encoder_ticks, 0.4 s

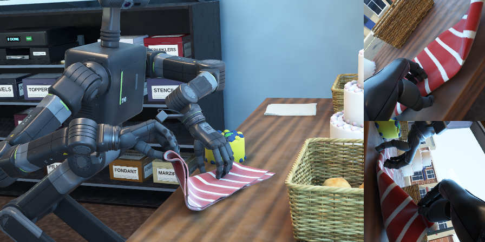R joints -27 49 52 118 115 -43 -93, 424 -454 920, 85 -6 -53, 36 81 47, 0, tips 15 41 125, 22 52 126, 4 49 126, -13 47 122, -27 49 109. L joints 93 -18 -94 75 -133 75 -105, 457 -261 817, 4 -1 -100, -91 41 -4, 43, tips 15 -18 125, 21 -76 126, 4 -76 126, -13 -76 121, -28 -76 109. Torso joints 187. Camera 900 -1663 1315, -34 91 -23, 94 33 -6
1744,2606,2640,3386,3357,1556,992,0,15,41,125,22,52,126,4,49,126,-13,47,122,-27,49,109,3110,1842,982,2900,540,2897,859,43,15,-18,125,21,-76,126,4,-76,126,-13,-76,121,-28,-76,109,187

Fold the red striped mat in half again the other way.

1744,2606,2641,3386,3357,1556,992,0,22,87,96,17,23,111,5,35,118,-12,47,122,-27,49,109,3110,1836,982,2881,545,2889,847,28,15,-26,125,21,-67,126,4,-68,125,-13,-69,121,-28,-68,109,187
